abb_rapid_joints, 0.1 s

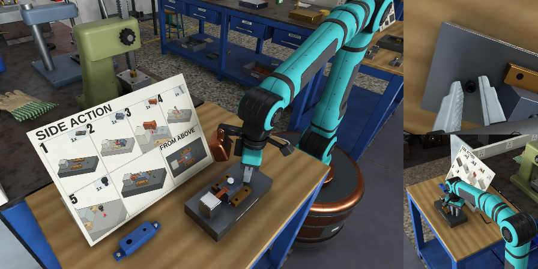R joints 24 2 106 0 72 58, 610 -249 59, 0 0 -100, 99 15 0, 21. Base. Camera 1114 -205 603, -72 -27 -64, -36 93 3
MoveAbsJ [23.7,2.2,106.2,-0.4,71.5,57.7], vmax, fine, tool0;
g_MoveTo 20.9;
Set_base [0.0,0.0,0.0];

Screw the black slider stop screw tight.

MoveAbsJ [23.8,2.2,106.3,-0.3,71.4,21.1], vmax, fine, tool0;
